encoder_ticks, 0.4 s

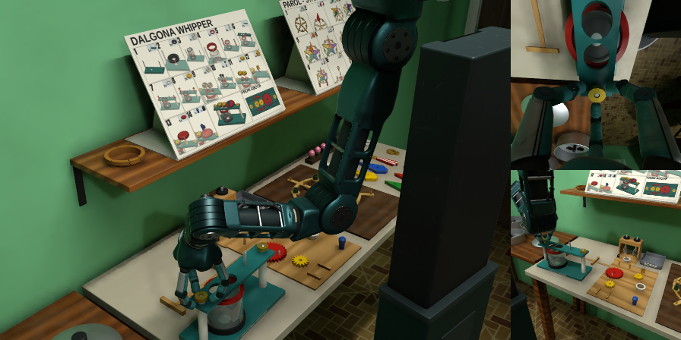R joints -74 7 99 -41 -102 -101, 238 310 943, 0 0 -100, -97 26 0, 37, tips 0 -26 152, 23 13 152, -23 13 153. Torso joints 832. Base. Camera -525 797 1698, 68 -57 -45, -64 -77 0
1201,2132,3176,1582,885,897,37,0,-26,152,23,13,152,-23,13,153,832,0,0,2048

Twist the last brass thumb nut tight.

1218,2069,3255,1664,1072,632,37,0,-26,152,23,13,153,-24,14,153,832,0,0,2048
